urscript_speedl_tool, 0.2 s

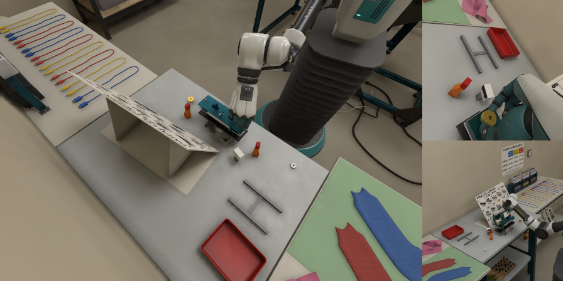R 117 517 365, -1 100 1, -15 1 -99, 9, tips 17 30 124, 15 64 125, 7 44 69, -9 40 61, -21 40 55. Base. Camera 630, 2 87 50, 100 -2 0

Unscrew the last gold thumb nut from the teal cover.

speedl(in_tool([0.000, 0.000, 0.000, 0.00, 0.01, -1.62]), a=5)
rq_move(255)
set_thumb([0.000, 0.000, 0.000])
set_index([0.000, 0.000, 0.000])
set_middle([0.000, 0.000, -0.005])
set_ring([0.001, -0.001, -0.013])
set_little([-0.002, -0.001, -0.008])
set_base([0.000, 0.000, 0.00])
